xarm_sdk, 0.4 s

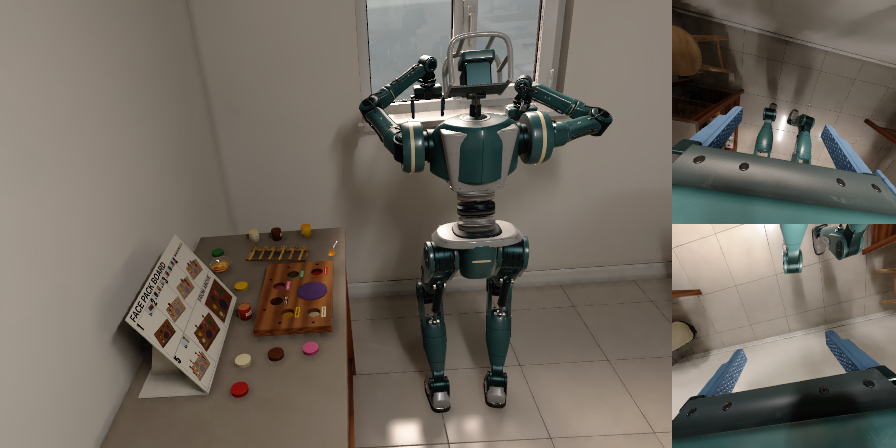R 335 -247 273, 0 0 -100, 0 100 0, 110. L 470 100 351, 0 0 -100, 0 -100 0, 110. Base. Camera -1674 380 1017, 88 6 -47, 2 -100 -9
right.set_servo_cartesian([335.4, -246.9, 273.5, -180.0, 0.0, -180.0])
right.set_gripper_position(850)
left.set_servo_cartesian([469.9, 100.0, 351.4, 180.0, 0.0, 0.0])
left.set_gripper_position(850)
base.move(0.0, 0.0, 0.0)

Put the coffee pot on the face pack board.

right.set_servo_cartesian([335.5, -247.0, 273.4, -180.0, 0.0, -180.0])
left.set_servo_cartesian([470.0, 99.9, 351.4, 180.0, 0.0, 0.0])
base.move(-0.5, 0.0, 1.2)
